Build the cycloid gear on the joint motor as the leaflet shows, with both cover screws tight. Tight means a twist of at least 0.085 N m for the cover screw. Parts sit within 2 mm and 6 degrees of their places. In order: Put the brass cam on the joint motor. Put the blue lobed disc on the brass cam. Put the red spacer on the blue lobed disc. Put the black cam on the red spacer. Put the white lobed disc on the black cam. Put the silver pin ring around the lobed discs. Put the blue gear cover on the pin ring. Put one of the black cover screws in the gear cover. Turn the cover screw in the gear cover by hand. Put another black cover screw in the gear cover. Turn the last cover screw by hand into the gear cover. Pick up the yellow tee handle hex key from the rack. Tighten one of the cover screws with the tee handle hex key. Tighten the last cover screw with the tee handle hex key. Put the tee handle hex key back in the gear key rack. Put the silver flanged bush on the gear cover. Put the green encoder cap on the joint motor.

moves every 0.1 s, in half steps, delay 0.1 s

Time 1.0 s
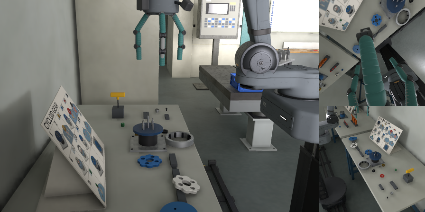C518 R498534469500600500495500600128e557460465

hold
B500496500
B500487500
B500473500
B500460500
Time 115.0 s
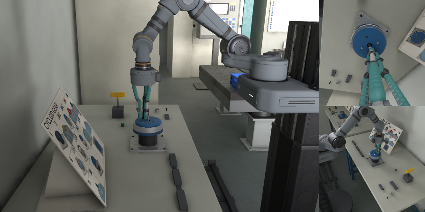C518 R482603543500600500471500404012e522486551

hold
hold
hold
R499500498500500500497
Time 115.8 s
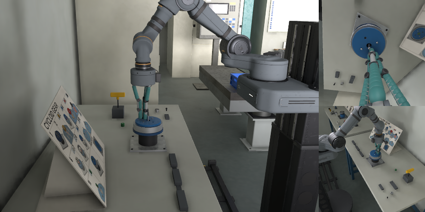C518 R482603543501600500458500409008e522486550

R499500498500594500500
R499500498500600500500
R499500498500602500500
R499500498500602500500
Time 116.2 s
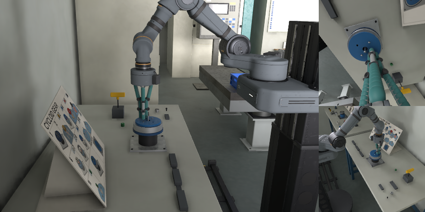C518 R482603543500600500410500457008e521486550

R499500498500602500500e503502503
R499500498500602500500
R499500498500602500500
R499500498500602500500
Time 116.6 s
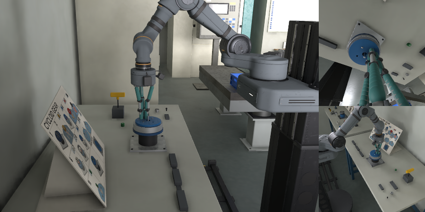C518 R482603543500600500405500531008e521486550

R499500498500600500500
R500500500500600500500
R500500500500602500500
R500500500500602500500
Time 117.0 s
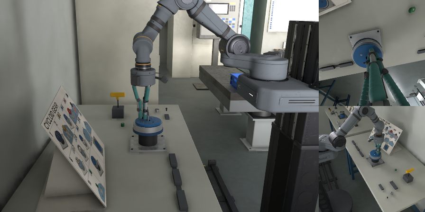C518 R482603543501600500443500582008e521485550

R499500498500602500500
R500500500500602500500
R500500500500602500500e503500503
R500500500501602502500
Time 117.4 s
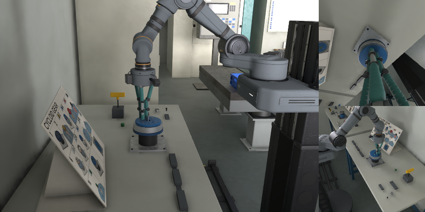C518 R482603543501600500525500597008e520485549

R500500500501602502500
R500500500500602500500
R500500500500602500500
R500500500500602500500
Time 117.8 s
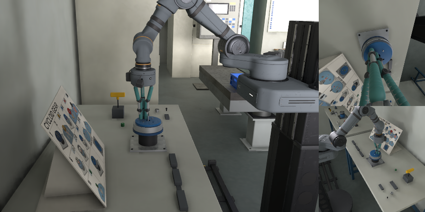C518 R482603543500600500585500553008e520484549

R500498500500602500500
R501498497500602500500
R501498497500600500500
R501498497500600500500e503500501
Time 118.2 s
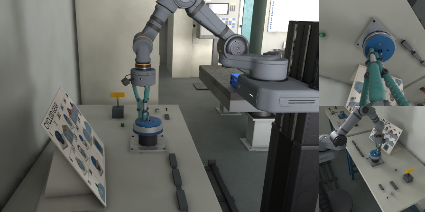C518 R482603543500600500598500480008e520484549

R499498498500600500500
R500498500500588500500
R499498498500570500500
R499498498500540500500
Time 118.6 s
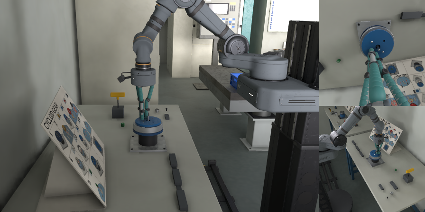C518 R482603543500600500564500423008e519484549

hold
hold
R499498498500500500504
hold
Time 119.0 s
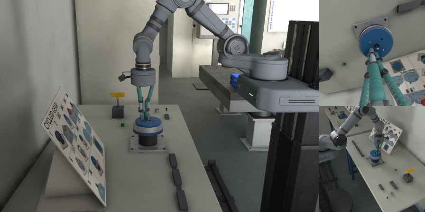C518 R482603543500600500554500416008e519483549

R500498500500494500500
R501500502500472500500
R501500502500446500500
R502500499500422500500
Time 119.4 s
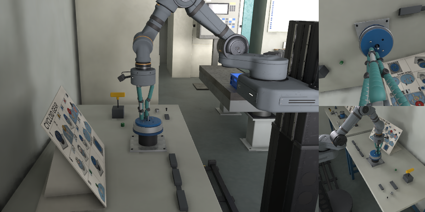C518 R482603543500600500565500424012e519483549

R501500497500406500500
R500500500500398500500
R499500503500398500500
R501502502500398500500
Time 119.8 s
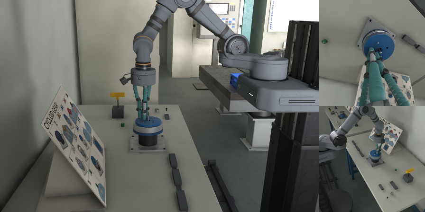C518 R482603543500600500599500484012e520484549

R500502500500398500500
R500500500500398500500
R500498500500398500500e507506506
R500500500499398498500
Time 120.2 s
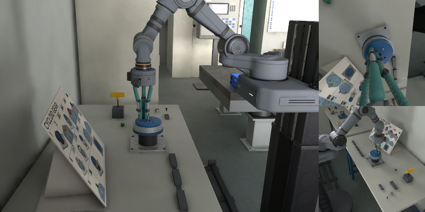C518 R482603543500600500583500556012e520484549

R501500502499400498500
R500500500498400501500
R499500498498398501500
R500500500500398500500
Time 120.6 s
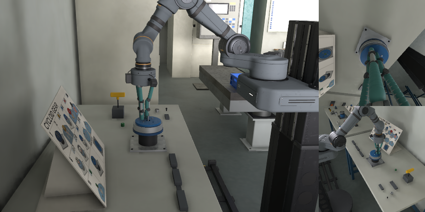C518 R482603543500600500522500598012e521485550

R500500500500398500500
R498500501500398500500
R498500501500398500500
R500500500500398500500
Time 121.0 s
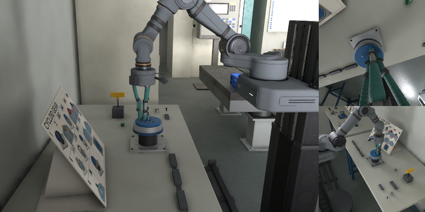C518 R482603543500600500457500590012e521485550

R502502499500398500500
R500502500500398500500
R500500500500398500500
R500500500500398500500e506506504
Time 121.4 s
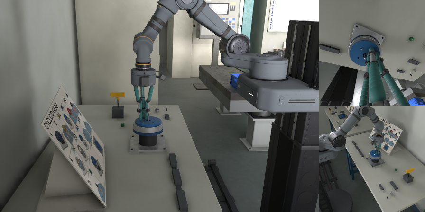C518 R482603543500600500404500527012e521485550

R500500500500398500500
R503500501500400500500
R500500500500400500500
R499500498500398500500
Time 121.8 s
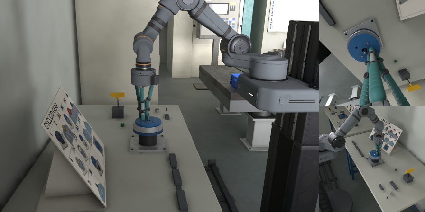C518 R482603543500600500407500463012e522486551

R499500498500400500500
R500500500500412500500
R501500502500430500500
R501500502500460500500
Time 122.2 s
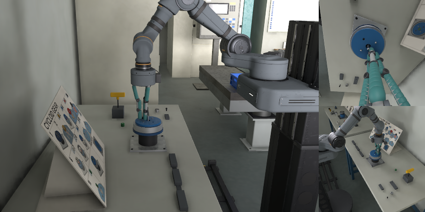C518 R482603543500600500460500408012e522486550

hold
hold
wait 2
R498498501500500500494
hold
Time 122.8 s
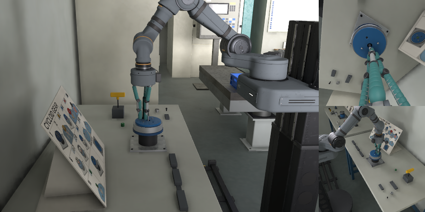C518 R482603543500600500471500404012e522486551

hold
R500500500
hold
R500500500500500500496
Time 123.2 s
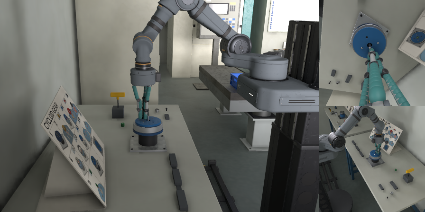C518 R482603543500600500471500404009e522486551

R500500500500504500500
R500500500500528500500
R500500500500554500500
R500498500500578500500
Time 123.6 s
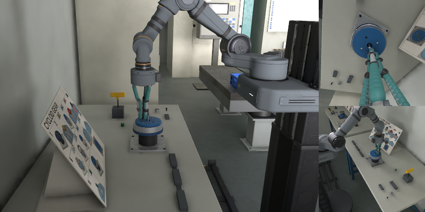C518 R482603543500600500463500407008e522486551

R499498498500594500500
R499498498500600500500e503502501
R499498498500602500500
R499498498500602500500
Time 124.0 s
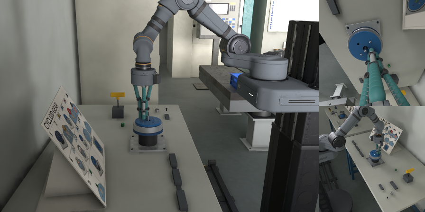C518 R482603543500600500414500449008e522486551

R499498498500602500500
R499498498500602500500
R499498498500602500500
R499498498500602500500
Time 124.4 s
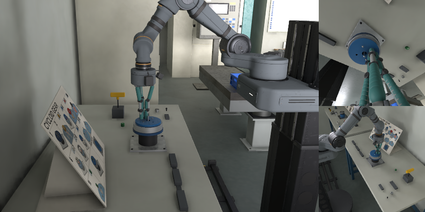C518 R482603543500600500402500522008e521485550

R499498498500602500500
R499498498500602500500
R499498498500600500500
R499498498500600500500e503502503
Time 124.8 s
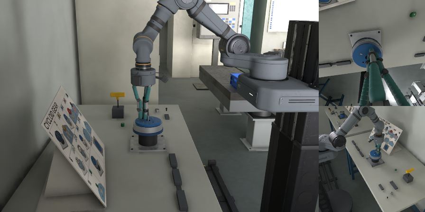C518 R482603543501600500444500583008e521485550

R499498498500602500500
R499498498498602501500
R499498498499602503504
R499498498501602502500
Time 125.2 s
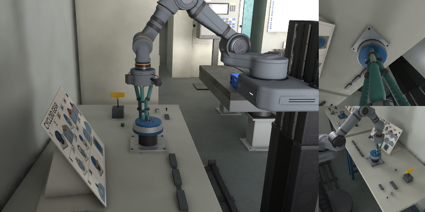C518 R482603543501600500516500599008e521485550

R499498498500602500500
R499498498500602500500
R500498500500602500500
R499498498500602500500
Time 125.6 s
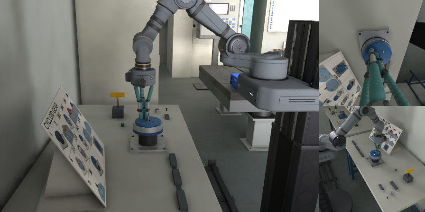C518 R482603543500600500579500561008e520484549

R499498498500602500500
R499498498500600500500
R499498498500600500500
R499498498500602500500e504500500
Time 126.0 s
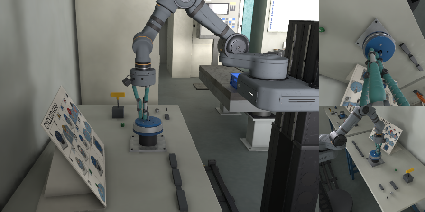C518 R482603543500600500599500490008e519484549

R499498498501600502500
R499498498501588502500
R499498498500570500500
R499498498499540498500
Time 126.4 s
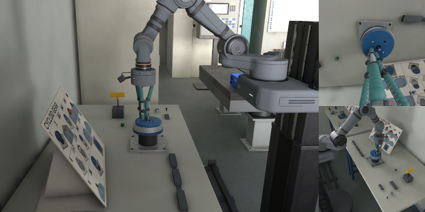C518 R482603543500600500568500427008e520484549

hold
hold
R499498498501500502514
R499498498501500502504
